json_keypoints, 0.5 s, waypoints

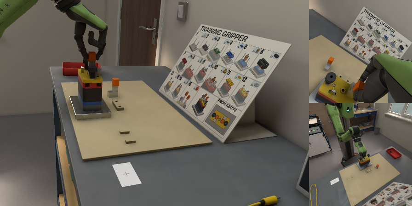R 574 -218 177, 0 2 -100, 97 -25 0, 6, tips 15 33 124, 15 63 125, 7 45 63, -10 43 56. Base. Camera 258 -916 340, 58 73 -36, 80 -59 9
{"arm": {"points": [573.1, -220.6, 297.2, 561.1, -214.8, 177.2, 586.3, -221.4, 177.2], "thumb": [15.4, 32.7, 124.0], "index": [15.3, 62.5, 125.0], "middle": [6.6, 44.8, 62.9], "ring": [-10.5, 42.6, 56.2]}, "base": [0.0, 0.0, 0.000]}

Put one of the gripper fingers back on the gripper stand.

{"arm": {"points": [572.9, -220.7, 291.8, 564.0, -215.6, 171.8, 583.4, -220.7, 171.8], "thumb": [17.1, 44.5, 120.7], "index": [16.9, 50.8, 121.2], "middle": [6.6, 44.8, 62.8], "ring": [-10.5, 42.6, 56.1]}, "base": [0.1, 0.0, 0.000]}
